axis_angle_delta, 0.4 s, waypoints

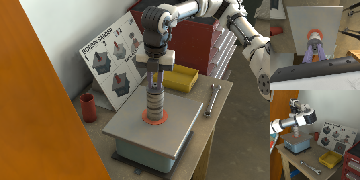R 590 104 285, 0 0 -100, -97 -25 0, 18. Base. Camera 250 823 877, 40 -69 -61, -88 -48 -3

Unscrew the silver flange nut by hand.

position: 0.0 -0.1 0.1; rotation: 0.00 0.00 1.00 51.0; gripper: 0.0
base: 0.0 0.0 0.0
